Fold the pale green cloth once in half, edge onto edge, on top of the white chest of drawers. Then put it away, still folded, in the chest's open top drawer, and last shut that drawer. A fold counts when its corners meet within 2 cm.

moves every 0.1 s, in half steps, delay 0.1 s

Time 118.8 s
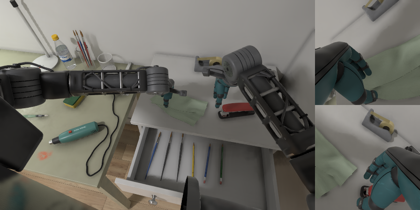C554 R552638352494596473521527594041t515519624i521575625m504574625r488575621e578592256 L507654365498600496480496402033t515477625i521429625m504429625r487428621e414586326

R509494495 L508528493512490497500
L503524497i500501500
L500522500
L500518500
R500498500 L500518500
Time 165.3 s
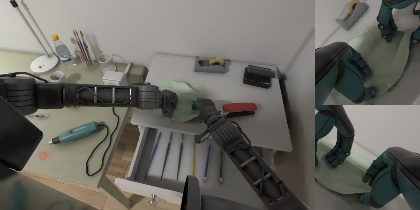C554 R534662353482589542492456590025t515526625i521566626m504566625r488567622e571600230 L507663359500600500446500416028t516471623i521427625m504428625r488430622e406589324

R499472469t500499500 L500460500t500512501i500496501m500494501r500491500
R500472473i500502500m500502500r500502500 L498462501500496500500t500511501m500495501r500491500e493486512
R503472476m500502500 L494464500500488500500i500497500
R506470484495506497500t500500499i500502500m500503500r500502500 L487466500500484500500t500502500r500499500
R507468490482514495500t500499500 L478466496500482500500
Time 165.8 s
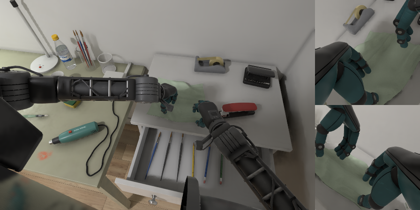C554 R534655346482589542491456589030t515524625i521569626m504569625r488569622e574598223 L506653359500600500449500414043t515482624i521423626m504424626r488423622e404586326

R509466495474520495500t500498500i500503500m500503500r500503500 L468466497500482500500i500501500m500501500
R514464498469522494500r500502500 L460468497500482500500
R515464495469522493500t500498500i500503500m500502500r500502500 L452470493500482500500t500497500r500501500
R517464495469522493500 L446472493499480502500t500499500i500501500m500501500e459492502
R522464496469522493500t500497500i500502500m500502500r500502500 L440472493499482502500t500498500i500502500m500501500r500501500e454490501
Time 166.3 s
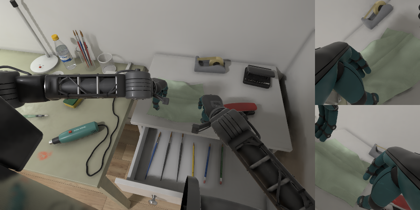C554 R538646343493597523506478597036t515522625i521572626m504572625r487573622e576596226 L497644358501600500464501407042t515482624i521424625m504424626r488424622e396586326

R526462497469522493500 L434472494500482500500t499500500i500501500e447492497
R520468496476518495500 L443480492500484500500
R510484497487508498500 L472490496
hold
Lt501500500
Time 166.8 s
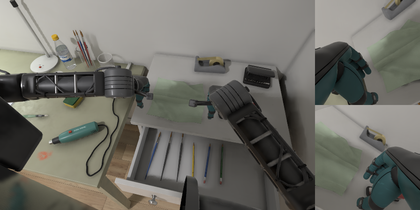C554 R543638342500600501522499598040t514519625i521574626m504574626r487575622e576597235 L483638356500600500478500402040t514480624i521426625m504425625r488425622e385585326

hold
R498504515 L503504512
R498512542496500501500 L516510535496500501500
R496516564494500502500 L525512555494500502500
R498514570496500499500 L527512565496500501500
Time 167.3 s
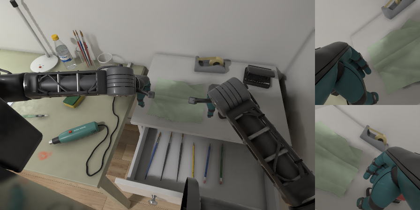C554 R543640347499600498522502598040t514519625i521574626m504574626r487575622e573599243 L485640361499600498478498402040t515480624i521426625m504425625r488425622e390584327

R496516566496500499500 L526516559496500501500e539490513
R495518562494500502500 L524518553494500500500e539488513
R497516559494500502500 L524514553494500500500
R499516559496500501500 L523514551496500501500
R496520564496500501500 L525518557496500501500
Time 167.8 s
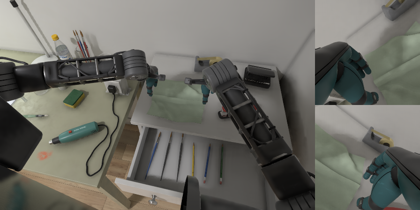C554 R542645365499600493522507597040t514519625i521574626m504574626r487575622e565600260 L492644377498600493478492403040t515480624i521426625m504425625r488425622e401582330

R493528577492500502500 L530526568492500502500
R495530583490500503500 L532530572490500501500
R496532572490500503500 L530530566490500501500
R497534553490500501500 L521532550490500503500
R498534536490500501500 L513534531490500503500
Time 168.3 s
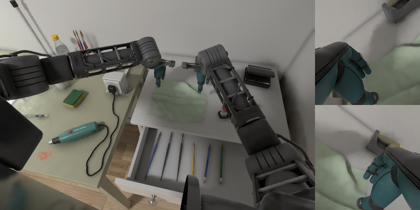C554 R541652382497599485522515596040t514519625i521574626m504574626r487575622e556597277 L499650393497599485478484404040t515480624i521426625m504425625r488425622e418579330

R500534521494500502500 L507534517494500502500e557480496
R500538508 L504538505498500501500e540484494
R498538501500500500500 L501536502e533494490
R498532501 L500532500e528498488
R502522499 L501520502
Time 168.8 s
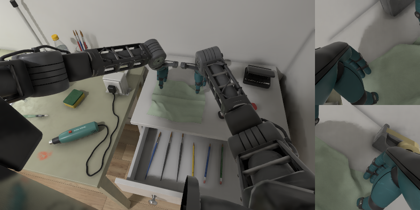C554 R541662387496598480522521595040t514519625i521574626m504574626r487575622e549594286 L501661397495598479478479405040t515480624i521426625m504425625r488425622e435575327

hold
R503510495 L499508498
R508510498i499504500m500502500 L498506501
R518508503i499505500 L499506504i501496501
R524508505i499506501 L498506509i501495501m500497501
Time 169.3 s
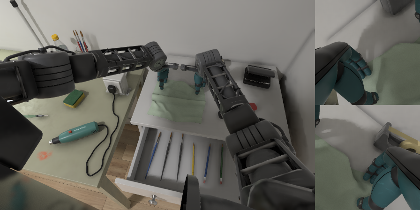C554 R541663389496598481522520596038t514519625i521570625m504573625r487575622e549594286 L501662398495598480478480404037t515480624i521429625m504427625r488425622e437574326

R527508507i500507501m500503501 L498506507i501494501
R522508504 Li500493501
R515508500i500507501 Lm500496501
Li500493501
Ri500507501m500503501 Li500493501
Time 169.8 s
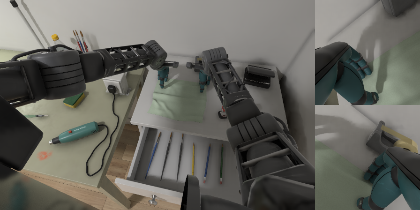C554 R547663391495598481521520596040t514519625i521573625m504574625r487575622e549591289 L502662400496598481478480404038t515480624i521428625m504426625r488425622e445571323

Li500493501
Li500493501
R502504493t501498500i501509501m500505501r500502500 L495502497t500502500i500490501m500495501r500498500e481504508
R502496491499502498500 L494492495502500499500m500494501e437514533
R502486491504502499500m500504501 L491484492504500499500i500492500m500496500e418516539
R500478492504500499500t500497500i500505500m500502500r500503500 L493478490504498499500t500503500i500498499r500498500e432508530
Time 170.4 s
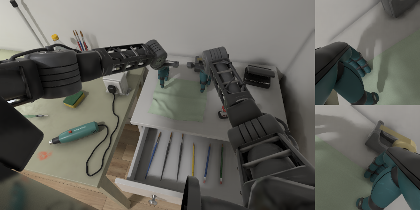C554 R547662390496598482522519596048t515518625i522581626m504579626r487576622e551592287 L501660400496598482478482404047t515482624i521418626m504421626r488423622e435573328

R502476491506500498500t500498500i499498499m500500499 L500476487506498498500i500503499m500501499e446502522
R499478488508500498500t500496500i499498499m500501499r500504500 L497478484508500500500t500504500i500502500m500499500r500497500
R493488475508500498500 L491488476508500500500m500499500r500497500
R488496466508500498500t500496500i500501500m500503500r500504500e522520456 L492498465508500498500t500504500i500498500m500497500r500496500
R485502455508500498500e523522450 L491504455506500498500
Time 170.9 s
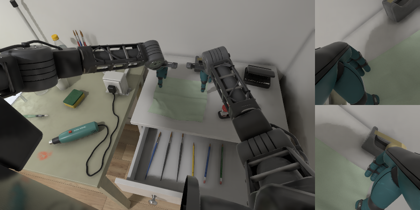C554 R546657386498599488522512597052t515513625i521581625m504580625r487581622e556597278 L500656395497599489479489403051t515486624i521419626m504420626r488420622e420575332

R478506448506500498500t500496500i500503500m500504500r500504500e519524444 L489504447506500498500t500504500i500497500m500496500r500496500
R475508445506500500500 L486506446506500498500
R478508448506500500500t500496500i500504500m500504500r500504500 L487508448506500498500t500504500i500497500m500496500r500496500
R484510459508500498500 L490510459508500498500
R488512472508500498500 L494512473508500498500i500498500
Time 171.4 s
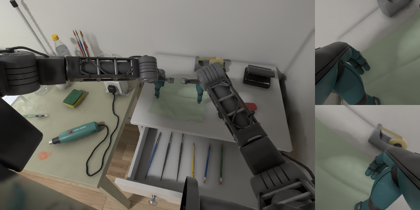C554 R541659374499600495522506597060t515509625i521584625m504585625r487585622e560602266 L497657383499600495479495402060t515490624i521416625m504415625r488415622e410578332

R494520485 L495520485
R499528496 L498528494t500501500e507504496
R500530500 L502530499
R500528500t500495500i500505500m500505500r500504500 L501526502t500505500i500496500m500496500r500496500
R500518500t500490500i500510500m500511500r500510500 L499518498t500510500i500490500m500490500r500490500
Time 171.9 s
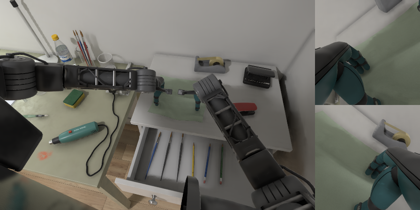C554 R539664371500600498522501597063t515507625i521586625m504585625r487587622e559604261 L496663380500600499479498402064t515493624i521414625m504414625r488413622e410580331

Ri500512500m500514501 L496516495i500488500m500488500
Rt500491499i501512499m500513500 Li500489499m500488500
Rt501489499i501509499m500512500 Lm500491501
Rt501488498i500502499m500514500 Lt500502500i500495499m500493501
R499516490t501488498i500498500m499514500
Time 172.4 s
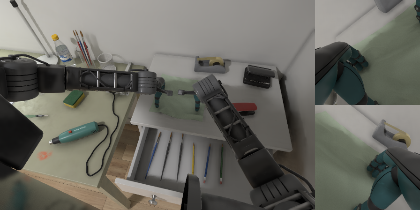C554 R539665371500600499522501597081t515500625i521600625m504592624r487597622e558604261 L497663380500600500479500402083t515501624i521403625m504403624r487403622e410581330

Rt501493499i500496501m499512501
Rt500492499i500502501m499513501r500504500 Lt501507499i500498500m500490501r500495500
Rt500488496i500505500m500519499r500510500 Lt501514497i500497500m500483500r500490500
Rt500489496i500507499m500518499 Lt501515496m500483500
Rt500496499i500506498 Lt500511496i500497499m500486499
